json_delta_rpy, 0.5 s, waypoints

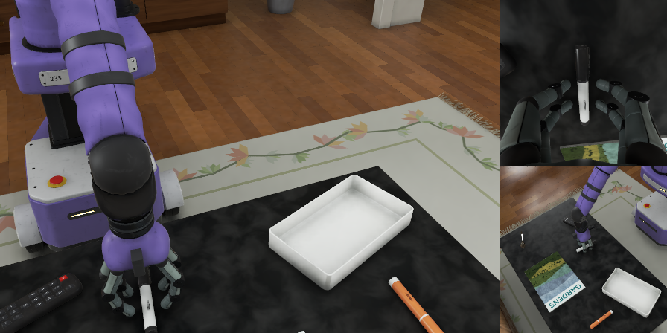R 660 25 19, 0 0 -100, 13 99 0, 38, tips 18 -27 147, 18 27 147, -18 27 147, -18 -27 147. Camera 1166 -16 624, -74 31 -60, 39 92 0

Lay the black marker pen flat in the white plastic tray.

{"arm": {"position": {"x": 0.3, "y": -0.3, "z": -1.9}, "rotation": {"roll": 0.2, "pitch": 0.2, "yaw": 0.0}, "thumb": {"thumb_x": 0.0, "thumb_y": -0.2, "thumb_z": 0.0}, "index": {"index_x": 0.0, "index_y": 0.3, "index_z": 0.1}, "middle": {"middle_x": 0.0, "middle_y": 0.4, "middle_z": 0.1}, "ring": {"ring_x": 0.0, "ring_y": -0.4, "ring_z": 0.1}}}
